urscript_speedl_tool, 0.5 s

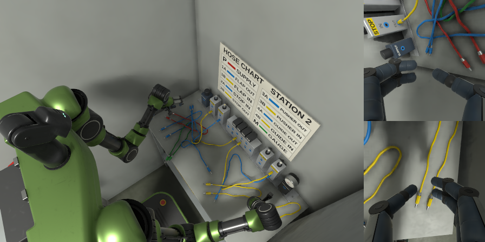R 253 1175 212, 28 96 5, 62 -15 -77, 24, tips 0 -21 145, 12 20 147, -12 20 147. L -134 1125 810, 53 77 35, -79 60 -10, 23, tips 0 21 130, 12 -20 130, -12 -20 131. Base. Camera 1277, -8 85 52, 100 10 0

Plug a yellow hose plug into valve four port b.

speedl(in_tool([-0.019, 0.003, 0.053, -0.05, -0.41, 0.52]), a=5) # right
rq_move(207) # right
set_thumb([0.000, 0.000, 0.000]) # right
set_index([0.000, 0.000, 0.000]) # right
set_middle([0.000, 0.000, 0.000]) # right
speedl(in_tool([0.000, 0.000, 0.000, 0.00, 0.00, 0.00]), a=5) # left
rq_move(208) # left
set_thumb([0.000, 0.000, 0.000]) # left
set_index([0.000, 0.000, 0.000]) # left
set_middle([0.000, 0.000, 0.000]) # left
set_base([0.000, 0.000, 0.000])
